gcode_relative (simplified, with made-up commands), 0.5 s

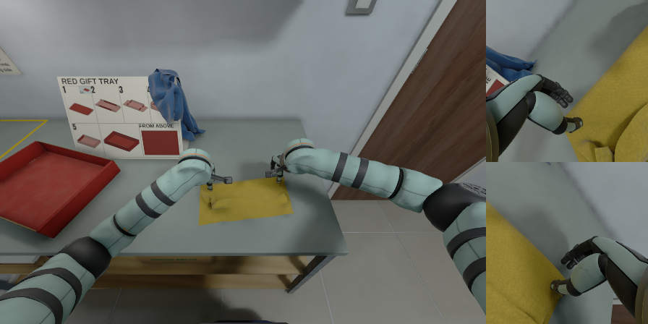R 588 -116 808, -5 0 -100, 99 15 -5, 32, tips 13 17 105, 18 62 106, 3 62 105. L 555 108 806, -5 0 -100, -100 -7 5, 29, tips 12 -19 104, 18 -60 105, 3 -60 105. Base. Head 0 36. Camera 179 0 1315, 68 0 -73, 0 -100 0

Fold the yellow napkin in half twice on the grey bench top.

T1 G91 G1 X0.3 Y0.0 Z-9.6 A-0.4 B0.2 C0.0 S32.5
T2 G91 G1 X-0.3 Y0.0 Z-10.6 A-0.4 B0.1 C0.5 S28.9
